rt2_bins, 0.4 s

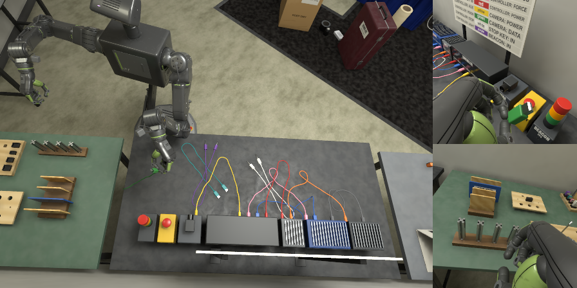R 361 -348 230, 4 38 -93, 100 -7 1, 4, tips 17 33 106, 18 61 108, 6 44 74, -10 40 66, -21 39 59. L 546 300 277, 67 -17 -73, -24 -97 1, 0, tips 17 -38 107, 21 -52 108, 6 -45 63, -10 -43 56, -22 -42 51. Base. Camera 779 558 1258, -40 -6 -92, -28 96 6

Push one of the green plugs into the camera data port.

0 128 128 128 128 128 128 244 128 128 128 128 128 128 128 128 128 128 128 128 128 128 128 129 97 196 122 103 87 255 128 128 128 128 128 128 128 128 128 128 128 128 128 128 128 128 128 128
